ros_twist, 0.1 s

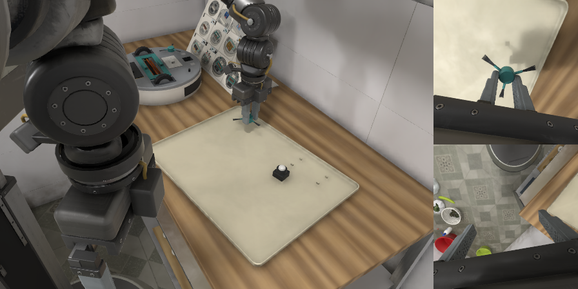R 349 -168 335, 0 0 -100, 0 100 0, 110. L 448 468 70, 1 0 -100, 68 74 1, 25. Base. Camera 478 -370 668, -12 76 -64, 99 16 0

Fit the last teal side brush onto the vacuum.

right_twist: {linear: {x: 0.000, y: 0.000, z: 0.000}, angular: {x: 0.00, y: 0.00, z: 0.00}}
right_gripper: {position: 0.110}
left_twist: {linear: {x: -0.163, y: 0.142, z: 0.054}, angular: {x: -0.01, y: 0.06, z: 0.27}}
left_gripper: {position: 0.001}
cmd_vel: {linear: {x: 0.000, y: 0.000}, angular: {z: 0.00}}
